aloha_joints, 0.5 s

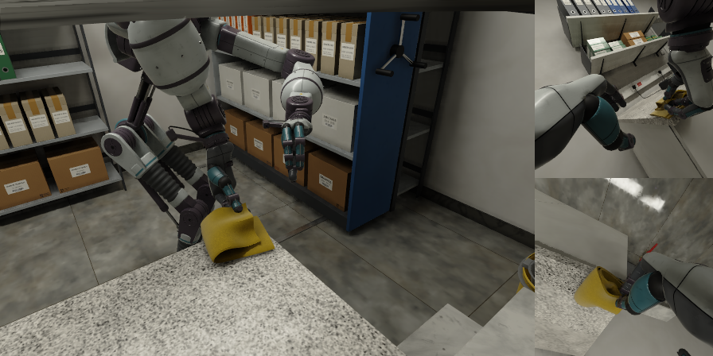R joints 7 133 -32 134 19 -42 -24, 476 -645 898, 61 -75 -26, -9 26 -96, 1, tips 25 45 154, 29 65 156, 6 66 156. L joints 101 -2 -94 85 -14 -6 87, 587 -522 946, 9 -74 -67, -9 66 -74, 67, tips 21 -14 153, 30 -102 155, 6 -102 154. Torso joints 408. Camera 670 -1273 1339, -17 86 -48, 98 18 -3
[1.766, -0.037, -1.639, 1.480, -0.246, -0.098, 1.510, 0.56, 0.021, -0.014, 0.153, 0.030, -0.102, 0.155, 0.006, -0.102, 0.154, 0.117, 2.313, -0.567, 2.332, 0.334, -0.734, -0.423, 0.01, 0.025, 0.045, 0.154, 0.029, 0.065, 0.156, 0.006, 0.066, 0.156, 0.408]

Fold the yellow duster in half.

[1.766, -0.037, -1.639, 1.481, -0.246, -0.099, 1.510, 0.56, 0.021, -0.014, 0.153, 0.030, -0.102, 0.154, 0.006, -0.102, 0.154, 0.150, 2.310, -0.588, 2.328, 0.326, -0.712, -0.414, 0.00, 0.025, 0.078, 0.140, 0.028, 0.040, 0.144, 0.007, 0.055, 0.150, 0.408]
